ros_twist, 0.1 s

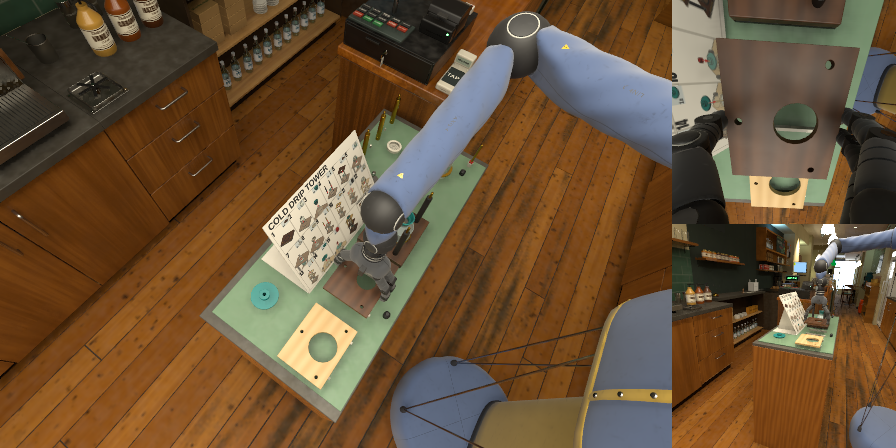R 651 -15 957, 1 0 -100, -100 1 -1, 142, tips 0 -84 177, 15 81 178, -15 81 178. Base. Camera 583 354 1910, 21 -43 -88, -83 -56 8

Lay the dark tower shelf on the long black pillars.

twist: {linear: {x: -0.004, y: -0.007, z: 0.228}, angular: {x: 0.00, y: 0.00, z: 0.00}}
gripper: {position: 0.127}
thumb: {thumb_x: 0.000, thumb_y: 0.000, thumb_z: 0.000}
index: {index_x: 0.000, index_y: 0.000, index_z: 0.000}
middle: {middle_x: 0.000, middle_y: 0.000, middle_z: 0.000}
cmd_vel: {linear: {x: 0.000, y: 0.000}, angular: {z: 0.00}}
